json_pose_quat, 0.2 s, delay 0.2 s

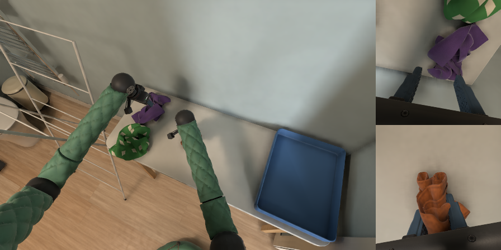R 727 205 20, 1 -1 -100, 41 91 0, 26. L 757 441 191, 30 1 -95, 0 100 1, 55. Base. Camera 368 -44 953, 41 27 -87, 43 -90 -8
{"right": {"position": [0.727, 0.205, 0.020], "rotation": [0.005, 0.207, 0.978, -0.002], "gripper": 0.026}, "left": {"position": [0.757, 0.441, 0.191], "rotation": [0.150, -0.001, 0.989, 0.003], "gripper": 0.055}, "base": [0.000, 0.000, 0.000]}

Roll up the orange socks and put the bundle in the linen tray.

{"right": {"position": [0.727, 0.205, 0.017], "rotation": [0.002, 0.207, 0.978, -0.002], "gripper": 0.021}, "left": {"position": [0.758, 0.441, 0.191]}}
